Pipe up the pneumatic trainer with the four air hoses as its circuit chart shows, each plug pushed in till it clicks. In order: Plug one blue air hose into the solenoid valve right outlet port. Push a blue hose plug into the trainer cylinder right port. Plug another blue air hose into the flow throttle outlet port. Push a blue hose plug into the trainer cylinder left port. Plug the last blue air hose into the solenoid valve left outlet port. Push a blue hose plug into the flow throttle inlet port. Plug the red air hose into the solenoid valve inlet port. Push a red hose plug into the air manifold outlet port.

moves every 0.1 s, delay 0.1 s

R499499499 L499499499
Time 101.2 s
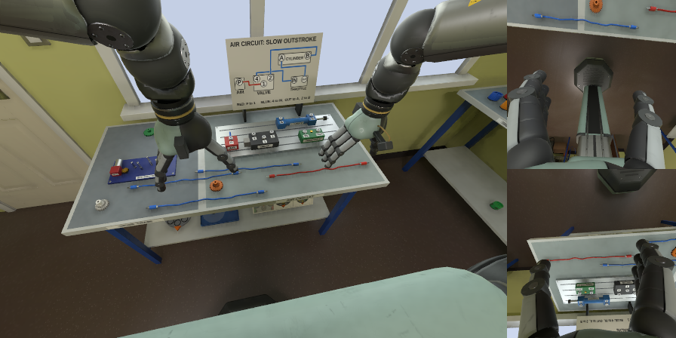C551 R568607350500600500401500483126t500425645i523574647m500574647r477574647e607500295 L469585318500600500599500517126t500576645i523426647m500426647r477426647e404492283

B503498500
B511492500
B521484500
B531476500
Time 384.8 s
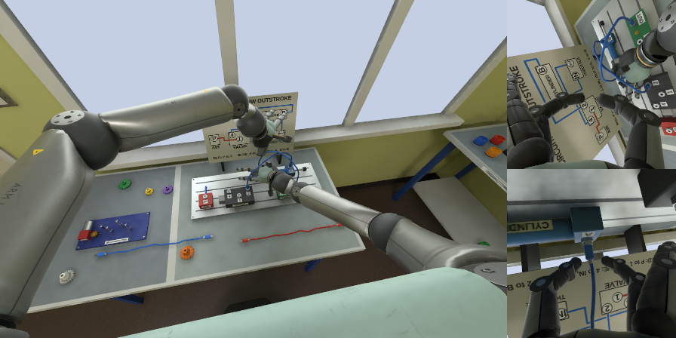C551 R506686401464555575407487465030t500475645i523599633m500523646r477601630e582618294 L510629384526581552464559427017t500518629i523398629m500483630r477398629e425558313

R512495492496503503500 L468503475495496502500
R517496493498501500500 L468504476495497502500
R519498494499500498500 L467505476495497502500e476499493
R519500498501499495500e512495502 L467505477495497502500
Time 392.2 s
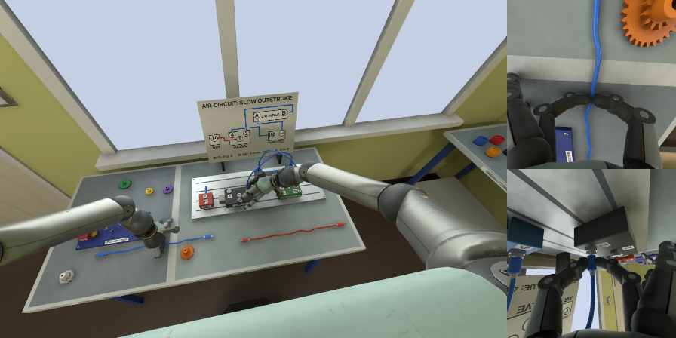C551 R494691378430567525466500406007t500487644i523596635m500512646r477591639e586605307 L407710321499600502513502401001t500511628i523401632m500493630r477402633e376587274

R500500499t500527484i500494504r500499501 L500499498i500506505r500506505
R500502499r500499501 L500497498i500506505r500506505
R501504498i500497502m500460473r500498501 L500495499i500507505r500506505
R501506498t500527485i500495503r500498501 L500493499i500507505r500504503
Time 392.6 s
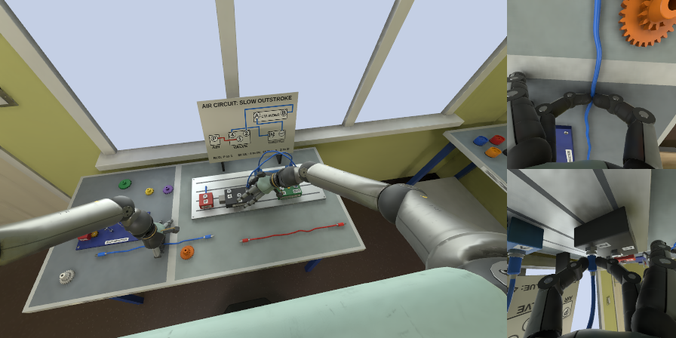C551 R494691379430567526466500406007t500488644i523590639m500512646r477589640e586605307 L407709321499600502513502401001t500511629i523406637m500493631r477406637e375587274

R501507498 L500492499i500506504
R501508498 L500491500i500506503
R501508498i500497501 L500491500i500504502
R502509498 L501492500i500504502e499494503
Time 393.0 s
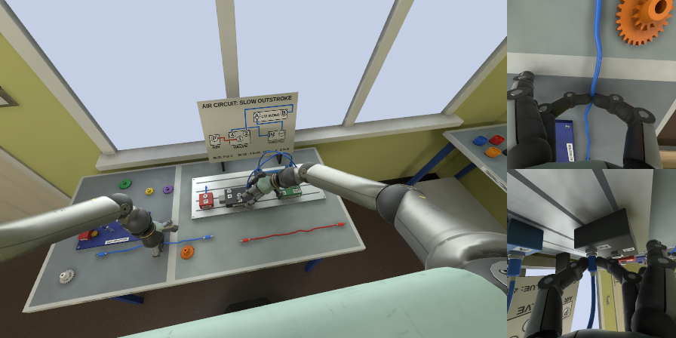C551 R494692379430566526466500406007t500488644i523584642m500512646r477584643e585605308 L406706322499600502513502401001t500511629i523414641m500493631r477408638e374585274

Ri500497501 L501493500i500504502
Ri500496502 L500494501
Ri500495502 Li500502501
hold
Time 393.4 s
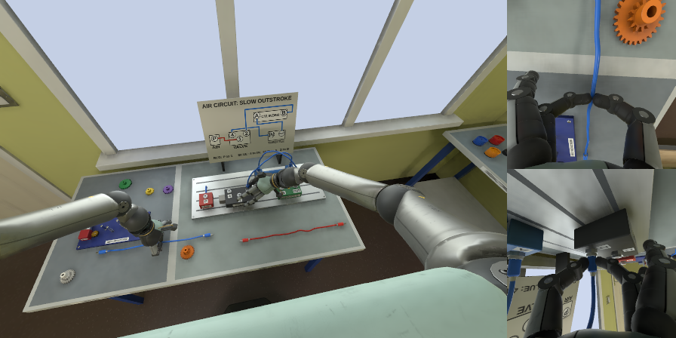C551 R494692379430566526466500406007t500488644i523580644m500512646r477584643e585606308 L407704322499600502513502401001t500511629i523418643m500493631r477408638e373583275

hold
hold
hold
hold
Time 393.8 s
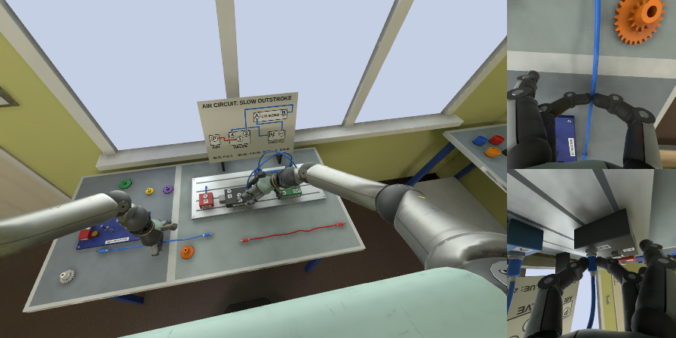C551 R494692379430566526466500406007t500488644i523578645m500512646r477584643e585606308 L407704322499600502513502401001t500511629i523418643m500493631r477408638e373583275

hold
R501506498 L501496500
R501503498 L500491500
R501502498 L500489500
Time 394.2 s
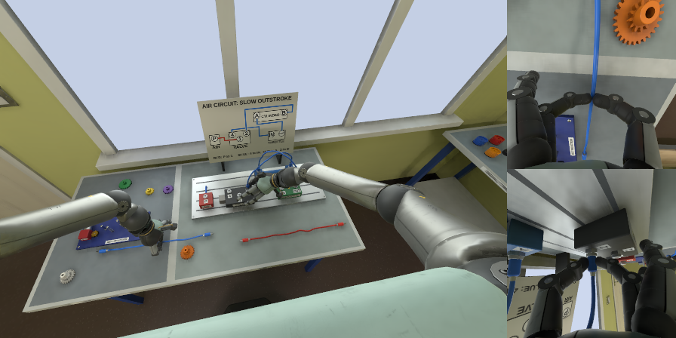C551 R494692379430567526466500406007t500488644i523578645m500512646r477584643e585605308 L407702322499600502513502401001t500511629i523418643m500493631r477408638e373583274

R501500498 L500490500
R500499498 L501490499
R500498498 L501490499
hold
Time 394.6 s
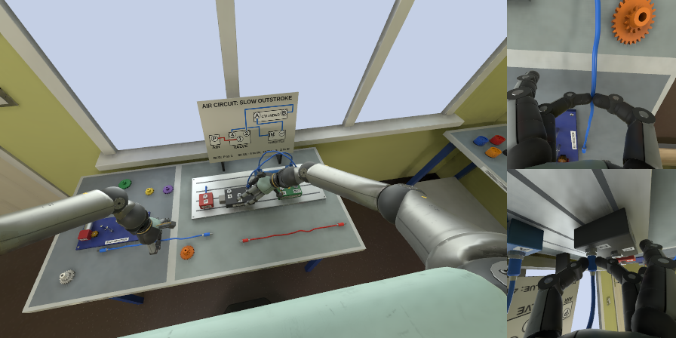C551 R495691378430567525466500406007t500488644i523578645m500512646r477584643e586605307 L407698321499600502513502401001t500511629i523418643m500493631r477408638e371580273

hold
hold
L501499499
hold
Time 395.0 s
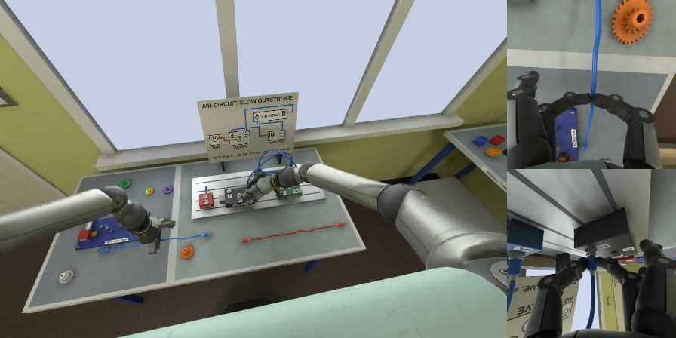C551 R494691378430567525466500406007t500488644i523578645m500512646r477584643e586605307 L407698321499600502513502401001t500511629i523418643m500493631r477408638e371580273

L501498498
hold
hold
hold
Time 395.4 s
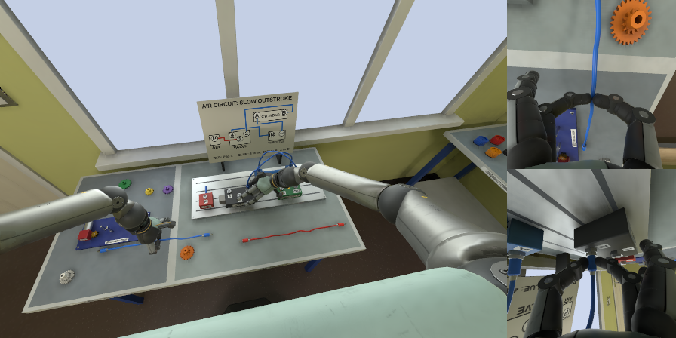C551 R494691378430567525466500406007t500487644i523578645m500512646r477584643e586605307 L407698321499600502513502401001t500511629i523418643m500493631r477408638e371580272

hold
Rt500515493m500478489r500502499 L500496499
Rt500499500m500499500r500501500 L501492499
Rm500501500 L501489499r500501500
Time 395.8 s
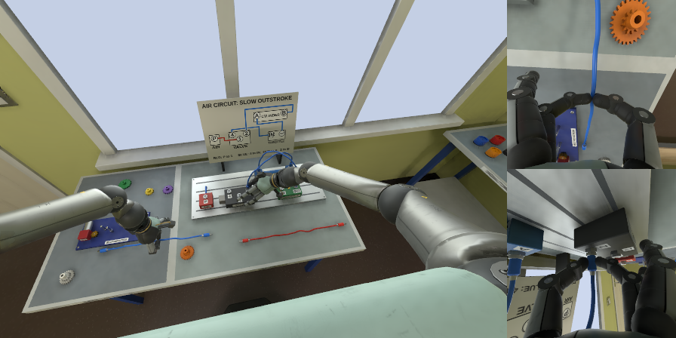C551 R494691378430567525466500406009t500486644i523578645m500513646r477584643e586605307 L407696321499600502513502401001t500511629i523418643m500493631r477408638e370579272

L500489499
Rt500500499r500499500 L500490499r500502501
R501499499i500502499m500501500r500501500 L500491499r500505503
R507497497t500496500i500506497m500505500r500503498 L501490499r500506504
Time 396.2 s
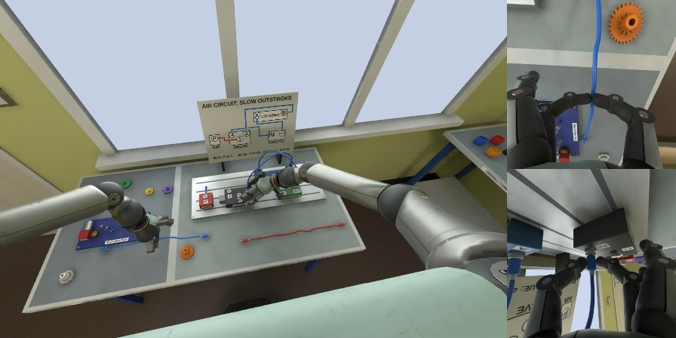C551 R494691378430567525466500406012t500484644i523578645m500514646r477584643e586605307 L407692321499600502513502401001t500511629i523418643m500493631r477411639e369578272

R514495495t500491500i500513493m500509500r500511493 L501490499
R518493491500503500500t500491500i500514492m500507500r500514490 L500490499
R517491486500506500500t500494500i500513492r500513490 L501490499r500501500
R513490483500509500500i500511493r500508493 L501489499r500500499
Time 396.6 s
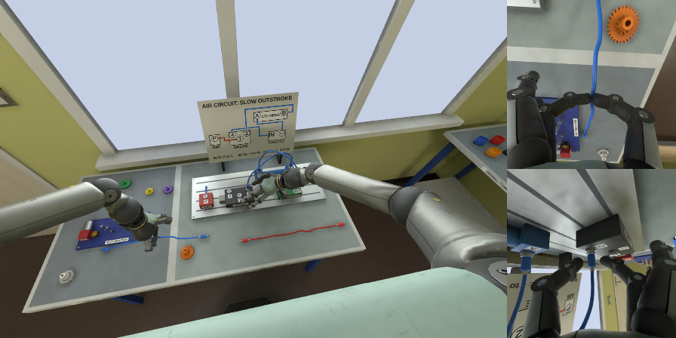C551 R501689375432567528462500408028t500476644i523592637m500522646r477596635e594604303 L407688321499600502513502401001t500511628i523418643m500493631r477416643e368576271

R508489482500511500500i500509494r500507494 L501490499
R505490482500512500500i500506495 L500489499r500502501e499493502
R504491482500512500500i500503497r500504496 L500488499501500500500
R504493482500512500500i500503497r500502498 L500484499502501500500
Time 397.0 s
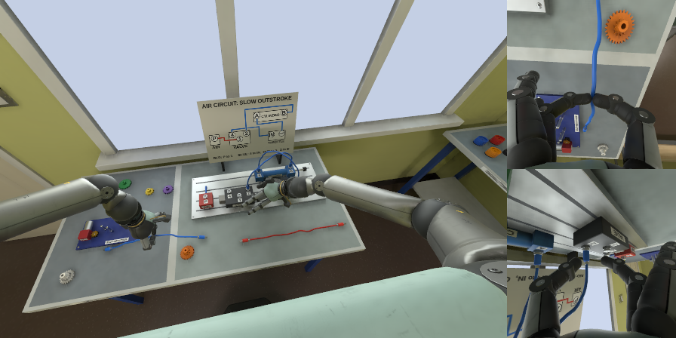C551 R503685367438568539446500416029t500476645i523600632m500522646r477602630e603605295 L407684321499600503513503401001t500511629i523418643m500493631r477417643e367573270

R504495483500512499500 L501481499
R502497483500512499500i500503497 L501478500502501500500
R501499483500512500500 L500478501502501500500
R499500482499512500500e501507490 L500479500502502501500
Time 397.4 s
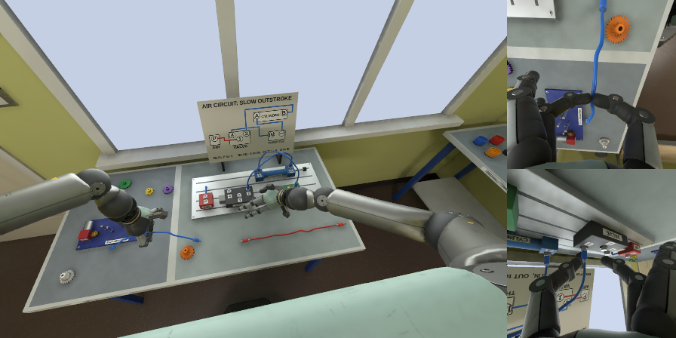C551 R505684361446568550432500427029t500475645i523599632m500522646r477602629e606607289 L407675322500600506511506401000t500511629i523418643m500493631r477418643e364569268

R498500482499512500500i500503498 L501479501502502501500
R496499482500512500500 L501478502503501500500
R495500482500512499500i500504497 L501479502503501500500
R493499482500512499500i500502498 L501479501504502500500
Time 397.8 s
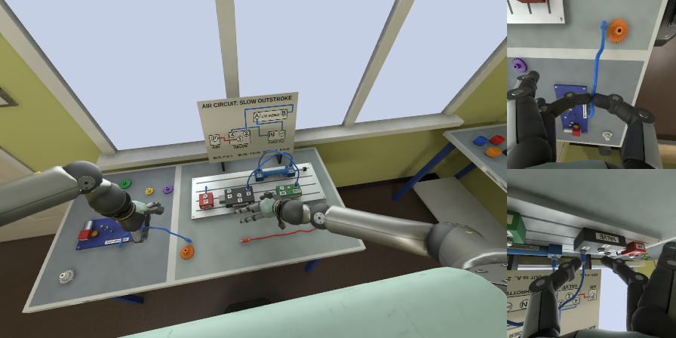C551 R503684354457569557420500440029t500475645i523602630m500522646r477602629e605611284 L407666323499600510509510401000t500511629i523418643m500493631r477418643e362566266

R491499482500512500500 L502479501504503500500e496489496
R491499482500512500500i500501499 L502479502504502501500
R490499482500512499500 L502479503503502501500
R489500482500513499500 L503479503503502500500
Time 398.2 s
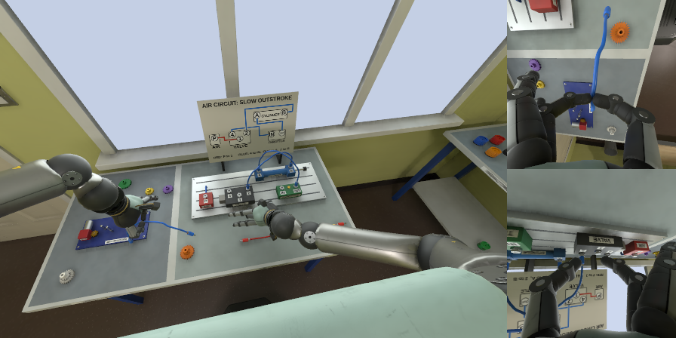C551 R499683346468570564411500455029t500475645i523601631m500522646r477602629e599618281 L408657324499599515505516401001t500511629i523418643m500493631r477418643e360561264

R488500483500512500500 L502479503503502500500
R490500485500509500500 L502478503504502500500
R493500489500507499500 L503480503504502500500
L503484503
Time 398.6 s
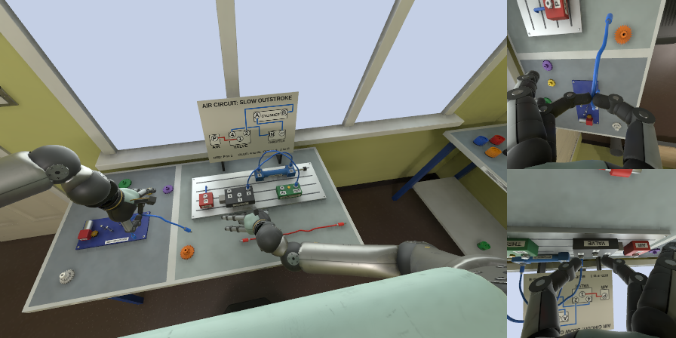C551 R495683341478571567405500468029t500475645i523602630m500522646r477602629e590623280 L409648326500598521502521402001t500511629i523418643m500493631r477418643e359558261

L502488502502501501500
R501499500 L502493501
hold
hold
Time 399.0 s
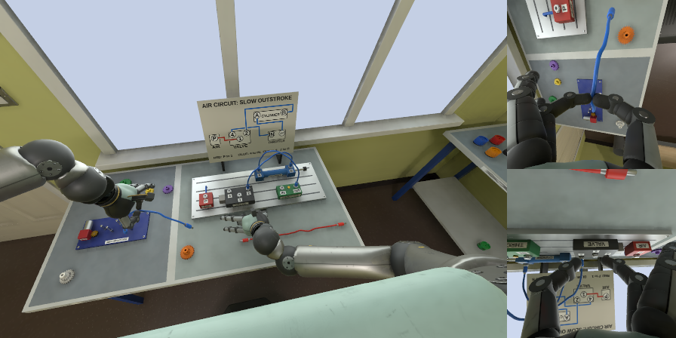C551 R495683340478571567405500469029t500475645i523602630m500522646r477602629e589623280 L409645327499597523501523403001t500511629i523418643m500493631r477418643e359557261

hold
hold
hold
hold
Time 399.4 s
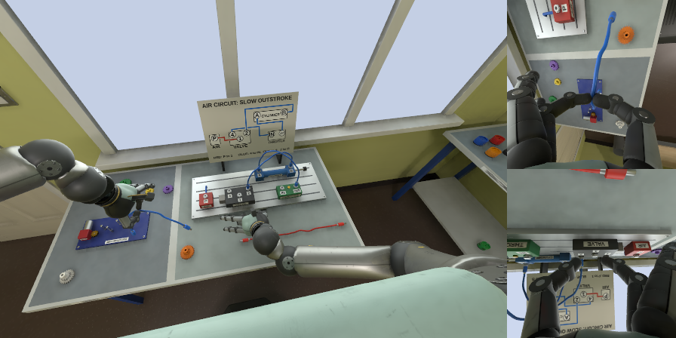C551 R495683340478571567405500469029t500475645i523602630m500522646r477602629e589623280 L409645327499597523501523403001t500511629i523418643m500493631r477418643e359557261

hold
hold
hold
hold
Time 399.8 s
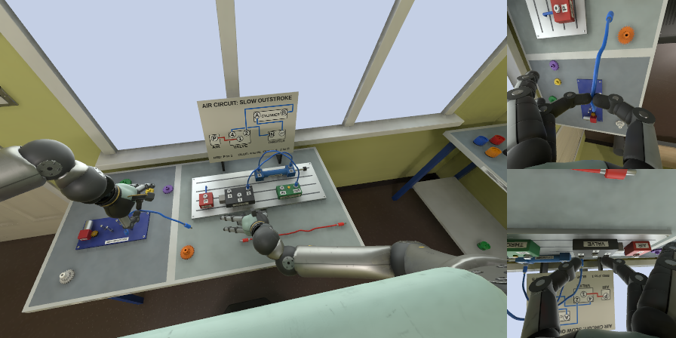C551 R495683340478571567405500469029t500475645i523602630m500522646r477602629e589623280 L409645327499597523501523403001t500511629i523418643m500493631r477418643e359557261

hold
hold
hold
hold
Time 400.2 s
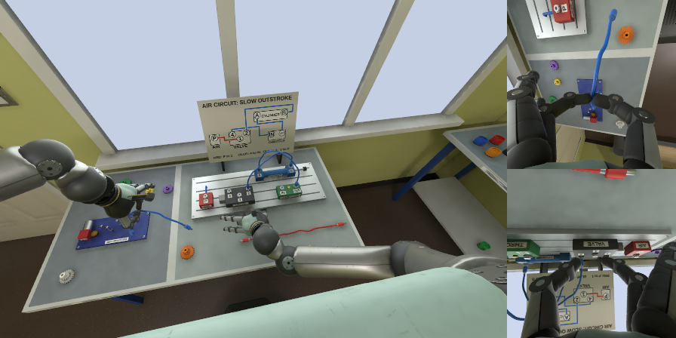C551 R495683340478571567405500469029t500475645i523602630m500522646r477602629e589623280 L409645327499597523501523403001t500511629i523418643m500493631r477418643e359557261

hold
hold
hold
hold
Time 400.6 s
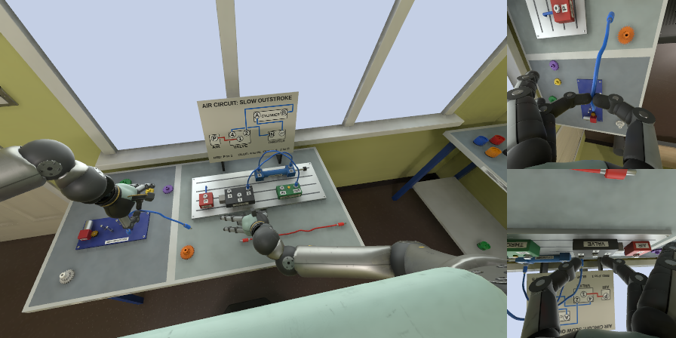C551 R495683340478571567405500469029t500475645i523602630m500522646r477602629e589623280 L409645327499597523501523403001t500511629i523418643m500493631r477418643e359557261

hold
hold
hold
hold
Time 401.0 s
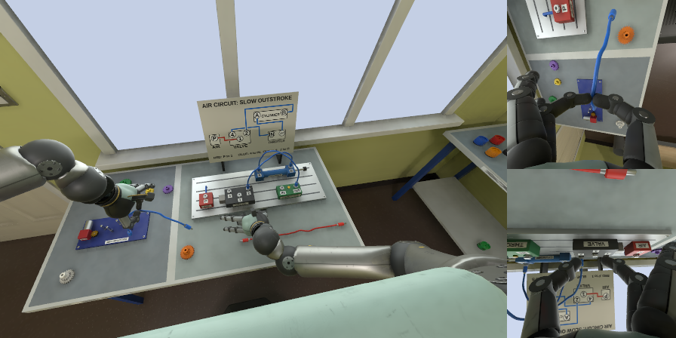C551 R495683340478571567405500469029t500475645i523602630m500522646r477602629e589623280 L409645327499597523501523403001t500511629i523418643m500493631r477418643e359557261

hold
hold
hold
hold
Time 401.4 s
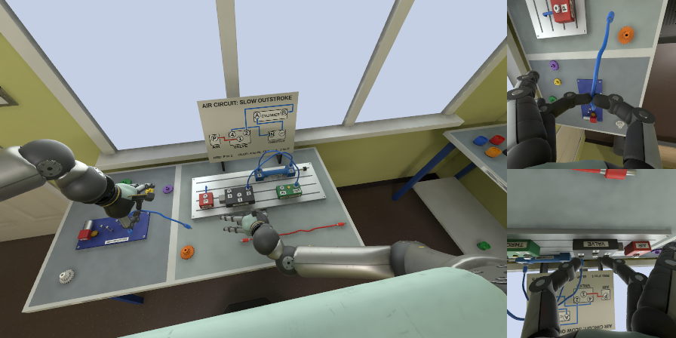C551 R495683340478571567405500469029t500475645i523602630m500522646r477602629e589623280 L409645327499597523501523403001t500511629i523418643m500493631r477418643e359557261

hold
hold
hold
hold
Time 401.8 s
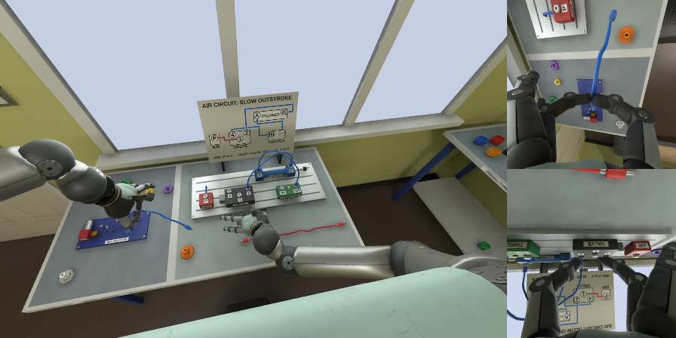C551 R495683340478571567405500469029t500475645i523602630m500522646r477602629e589623280 L409645327499597523501523403001t500511629i523418643m500493631r477418643e359557261

hold
hold
hold
hold
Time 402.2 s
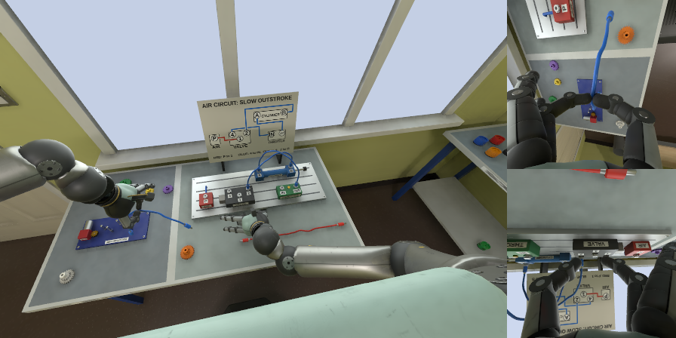C551 R495683340478571567405500469029t500475645i523602630m500522646r477602629e589623280 L409645327499597523501523403001t500511629i523418643m500493631r477418643e359557261

hold
hold
hold
hold
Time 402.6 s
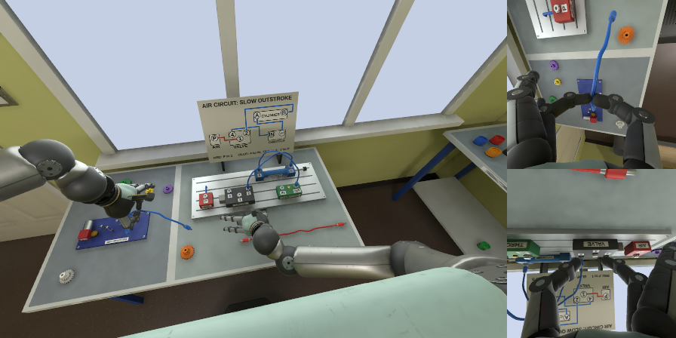C551 R495683340478571567405500469029t500475645i523602630m500522646r477602629e589623280 L409645327499597523501523403001t500511629i523418643m500493631r477418643e359557261

hold
hold
hold
hold
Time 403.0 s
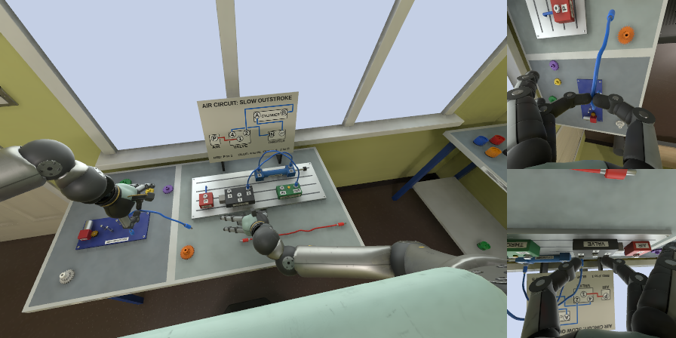C551 R495683340478571567405500469029t500475645i523602630m500522646r477602629e589623280 L409645327499597523501523403001t500511629i523418643m500493631r477418643e359557261

hold
hold
hold
hold
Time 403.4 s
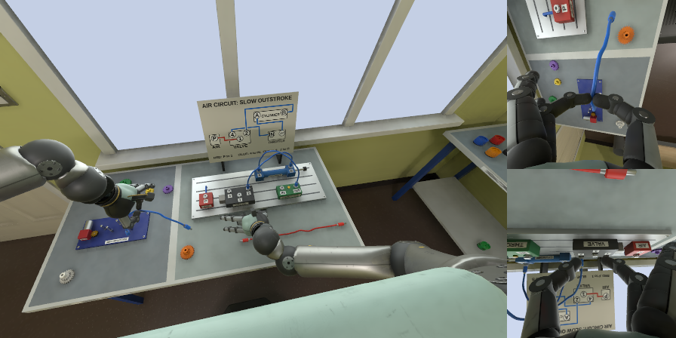C551 R495683340478571567405500469029t500475645i523602630m500522646r477602629e589623280 L409645327499597523501523403001t500511629i523418643m500493631r477418643e359557261

L501498501
L502497503501500500500
L502496504
L502496504501501500500
